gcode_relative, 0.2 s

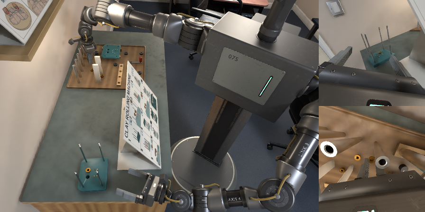R 137 -855 52, 6 -3 -100, -45 -90 0, 18. L 600 -183 121, 29 -96 0, -83 -25 -50, 110. Base. Camera 808 41 920, -56 -31 -77, -56 83 7

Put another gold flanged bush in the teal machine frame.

T1 G91 G1 X0.0 Y-0.6 Z38.5 A0.0 B0.0 C0.0 S0.2
